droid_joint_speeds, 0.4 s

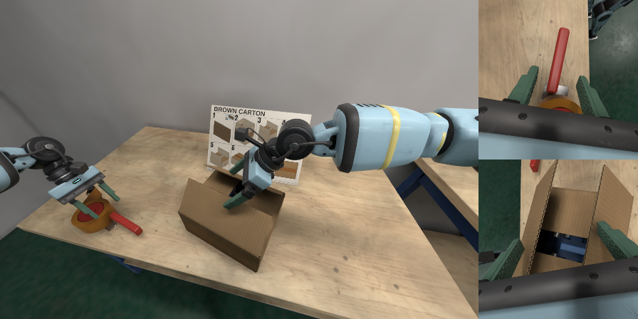R joints 129 30 -106 107 -69 39 -18, 473 21 987, 3 64 -76, 100 -8 -3, 110. L joints 128 65 -122 79 -51 80 -112, 471 422 888, -21 -46 -86, -90 43 -1, 57. Torso joints 415. Base. Head 0 41. Camera 193 1 1330, 75 0 -66, 0 -100 0

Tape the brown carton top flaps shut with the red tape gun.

[-0.32, -0.09, 0.21, -0.33, 0.28, 0.38, -0.90, 0.00, -0.21, -0.05, 0.02, -0.06, 0.01, -0.16, -0.10, 0.48, 0.000, 0.000, 0.000, 0.000, 0.00, 0.00]
